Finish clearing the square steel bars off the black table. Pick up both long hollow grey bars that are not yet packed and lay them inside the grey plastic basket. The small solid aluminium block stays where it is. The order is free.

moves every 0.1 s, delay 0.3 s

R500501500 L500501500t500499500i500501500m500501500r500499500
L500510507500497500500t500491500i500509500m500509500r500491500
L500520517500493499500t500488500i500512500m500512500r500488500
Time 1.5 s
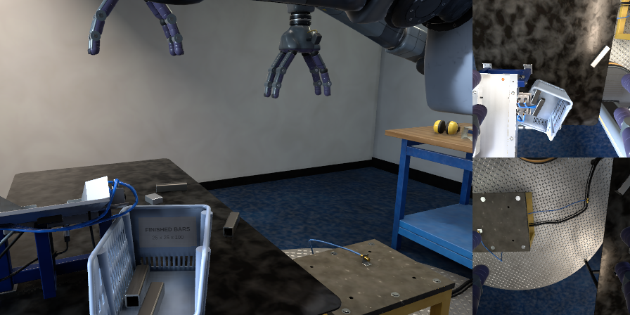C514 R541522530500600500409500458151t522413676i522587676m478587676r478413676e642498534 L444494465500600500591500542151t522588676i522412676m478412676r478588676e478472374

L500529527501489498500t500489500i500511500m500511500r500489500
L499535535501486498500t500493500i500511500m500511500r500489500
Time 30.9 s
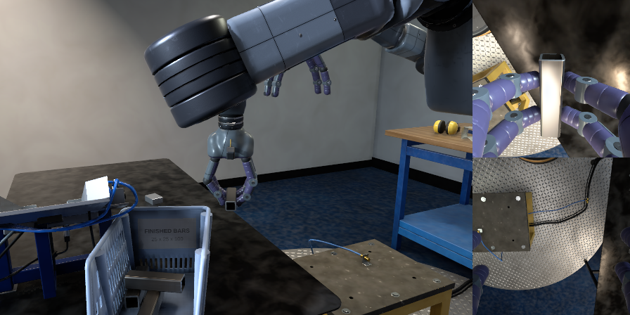C514 R541521531500600500409500458151t522413676i522587676m478587676r478413676e641497534 L494581478499600509400500498019t522519675i522481675m478481674r478519675e488506366

L491475467499481500500e523508475
L490479465499481500500
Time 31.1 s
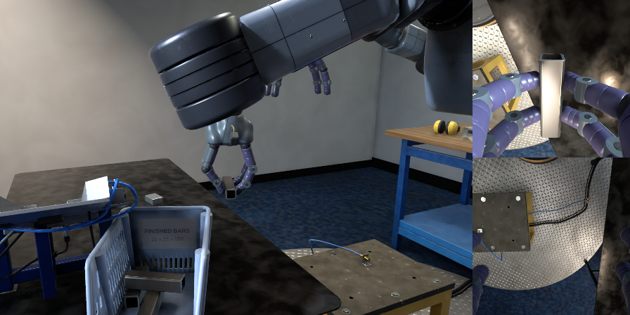C514 R541521531500600500409500458151t522413676i522587676m478587676r478413676e641497534 L492573473498599510401500485019t522519675i522481675m478481674r478519675e491507361

L489483462499482500500
L489486460499482500500
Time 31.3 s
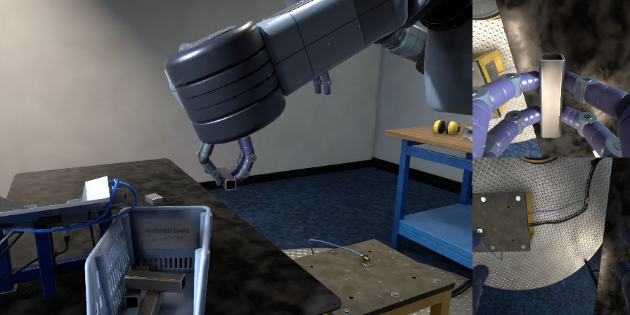C514 R541521530500600500409500458151t522413676i522587676m478587676r478413676e641497534 L491565467498600510404501471019t522519675i522481675m478481674r478519675e496510355

L488490459499481500500
L488494458499481500500
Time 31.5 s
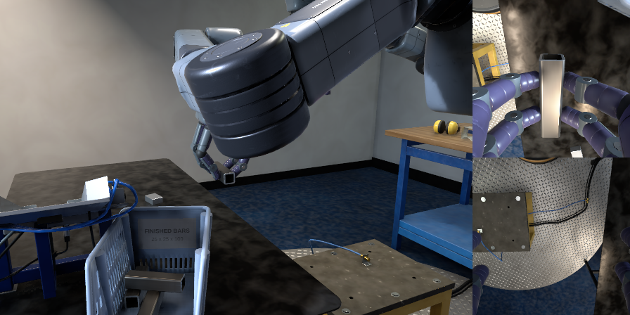C514 R541521530500600500409500458151t522413676i522587676m478587676r478413676e641497534 L488560459496599509409501458019t522519675i522481675m478481674r478519675e503513349

L488499458498481500500
L488502457498481500500
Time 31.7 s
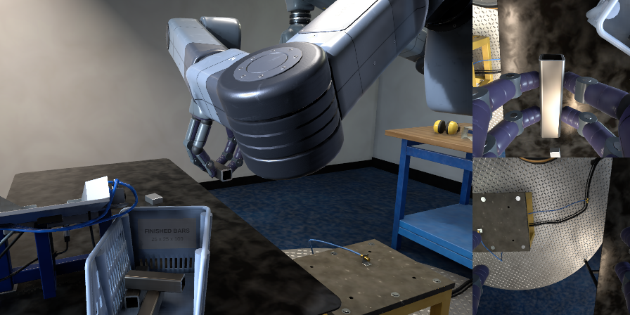C514 R541521530500600500409500458151t522413676i522587676m478587676r478413676e641497534 L486556451495599509416501446019t522519675i522481675m478481674r478519675e511516344

L488504457499482500500
L488506457499482500500
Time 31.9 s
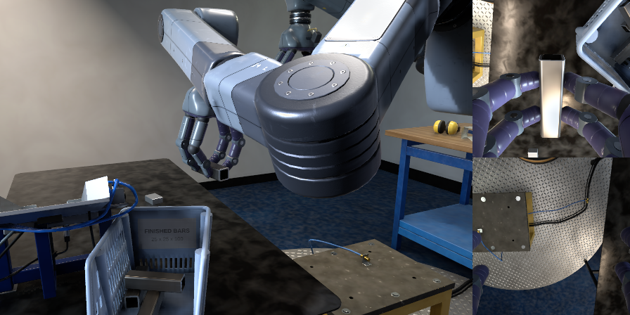C514 R541521530500600500409500458151t522413676i522587676m478587676r478413676e641497534 L483554442494599508425501434019t522519675i522481675m478481674r478519675e519519340

L488508457499481500500e535501489
L487510458499481500500e533500490
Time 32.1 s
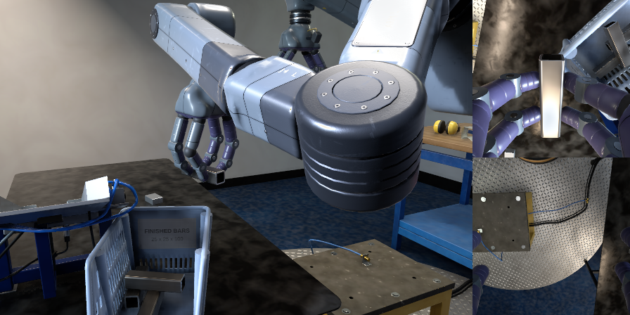C514 R541521530500600500409500458151t522413676i522587676m478587676r478413676e641497534 L480554432493600506435500424019t522519675i522481675m478481674r478519675e528521336

L488510458500482500500
L488510458500482500500
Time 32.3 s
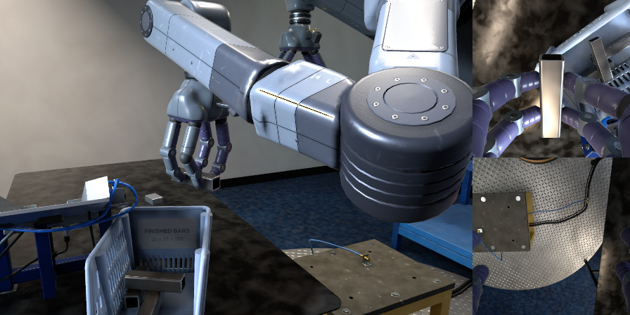C514 R541521530500600500409500458151t522413676i522587676m478587676r478413676e641497534 L478554423493600505445500416019t522519675i522481675m478481674r478519675e536522333

L488509459499482500500
L488507460499482500500e521508503
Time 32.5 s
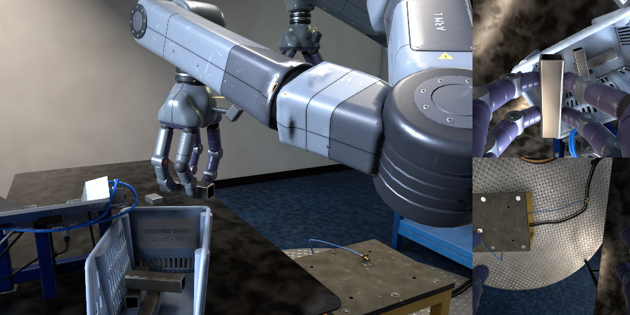C514 R541521530500600500409500458151t522413676i522587676m478587676r478413676e641497534 L475556414492600504458500409019t522519675i522481675m478481674r478519675e544522331

L490505465499484500500e517509504
L492503471499487500500
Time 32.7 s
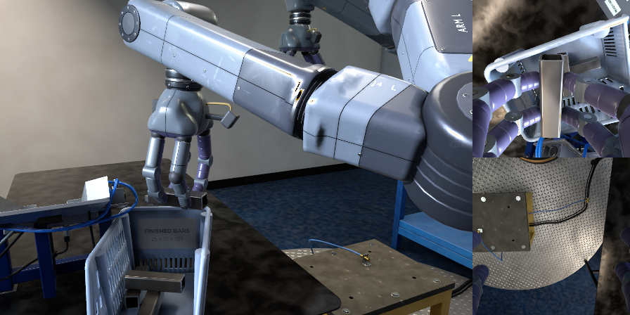C514 R541521530500600500409500458151t522413676i522587676m478587676r478413676e641497534 L472557404492600504471501404019t522519675i522481675m478481674r478519675e551523331

L495502482499492501500
L498502493
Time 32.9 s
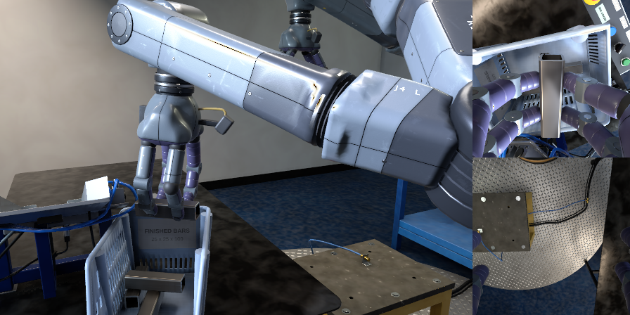C514 R541521530500600500409500458151t522413676i522587676m478587676r478413676e641497534 L470558395491600502484501401019t522519675i522481675m478481674r478519675e555524331

L500502499
hold
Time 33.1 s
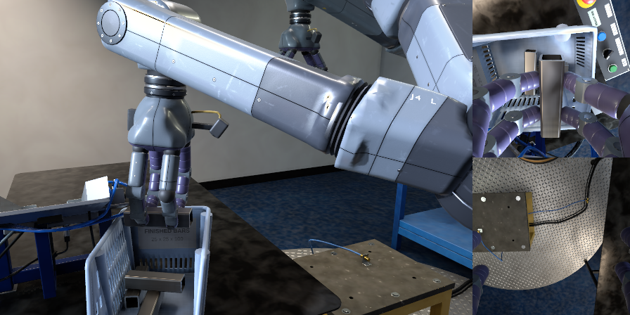C514 R541521530500600500409500458151t522413676i522587676m478587676r478413676e641497534 L468559389492600501494500400019t522519675i522481675m478481674r478519675e558525332

hold
L500511500500501500500
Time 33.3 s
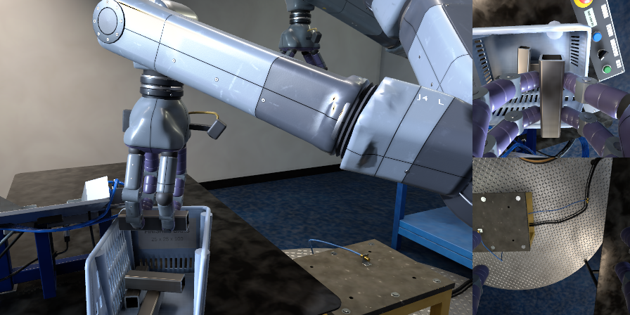C514 R541521530500600500409500458151t522413676i522587676m478587676r478413676e641497534 L467559387491600500497500400019t522519675i522481675m478481674r478519675e559525332

L500523499
L501533498500502500500
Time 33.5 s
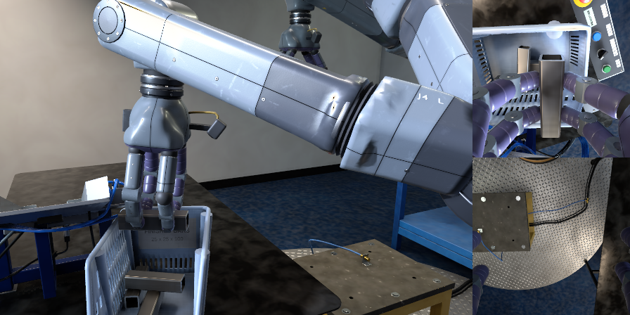C514 R541521530500600500409500458151t522413676i522587676m478587676r478413676e641497534 L467559387491600500497500400019t522519675i522481675m478481674r478519675e559525332

L501538499
L498540499
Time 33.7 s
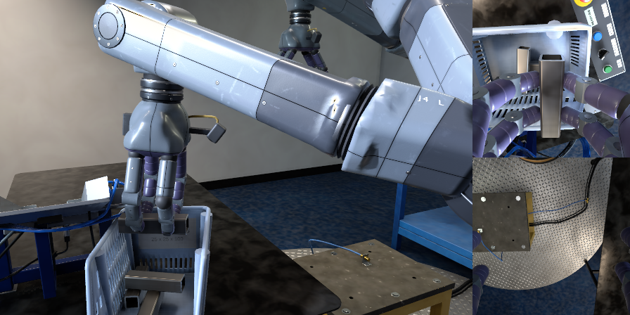C514 R541521530500600500409500458151t522413676i522587676m478587676r478413676e641497534 L467561387491600500496500400019t522519675i522481675m478481674r478519675e559525332

L495539499
L493535498
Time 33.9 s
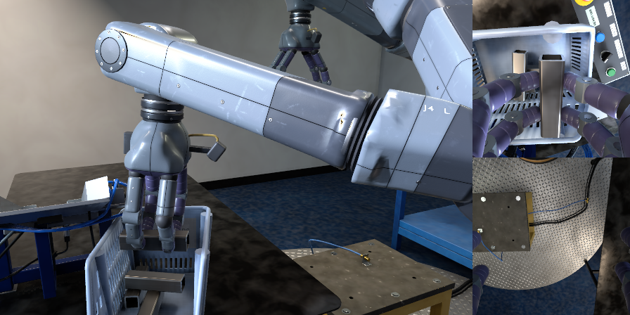C514 R541521530500600500409500458151t522413676i522587676m478587676r478413676e641497534 L467569386491600500495500400019t522519675i522481675m478481674r478519675e561526332

L492531498
L493526498
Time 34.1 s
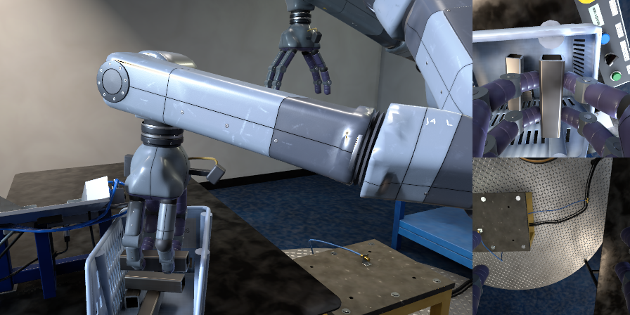C514 R541521530500600500409500458151t522413676i522587676m478587676r478413676e641497534 L467577386491600500494500400019t522519675i522481675m478481674r478519675e563527333

L496522498
L499518499
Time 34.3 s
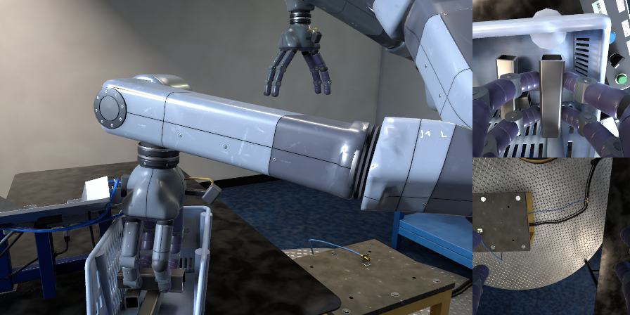C514 R541521530500600500409500458151t522413676i522587676m478587676r478413676e641497534 L465584386491600500495500400019t522519675i522481675m478481674r478519675e563528334

L500514500
L500509500
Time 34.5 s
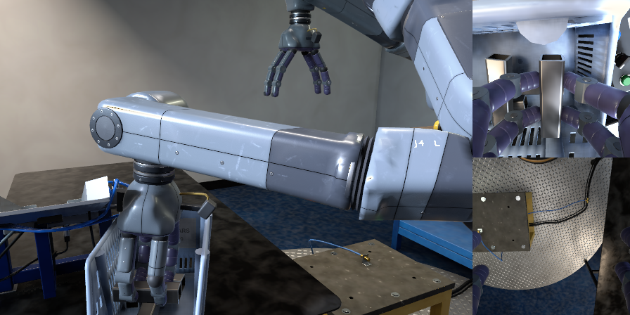C514 R541521530500600500409500458151t522413676i522587676m478587676r478413676e641497534 L463589385491600500494500400019t522519675i522481675m478481674r478519675e563529335

hold
hold
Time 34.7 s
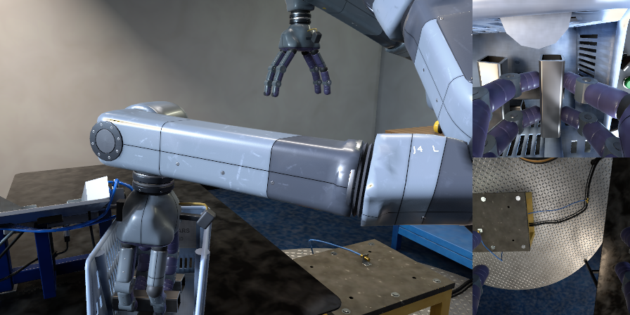C514 R541521530500600500409500458151t522413676i522587676m478587676r478413676e641497534 L463593385491600500494500400019t522519675i522481675m478481674r478519675e563530335

Lt500480491i500529487m500526488r500472487
Lt500491496i500514495m500512495r500487495
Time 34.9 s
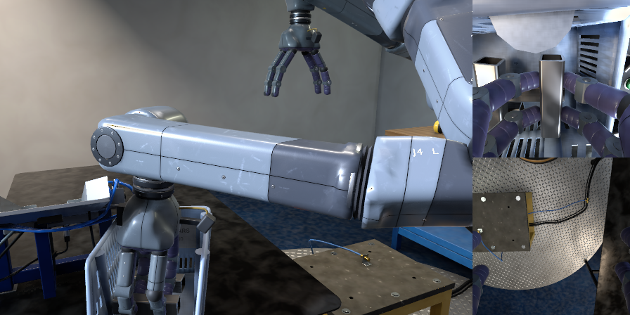C514 R541521530500600500409500458151t522413676i522587676m478587676r478413676e641497534 L463594385491600500495500400019t522519675i522481675m478481674r478519675e563530335

Lt500501500i500500501m500500501r500500501
Lt500502500i500498500m500499500r500502500
Lt500502500i500497500m500498500r500503500
Lt500503500i500497499m500497499r500503499
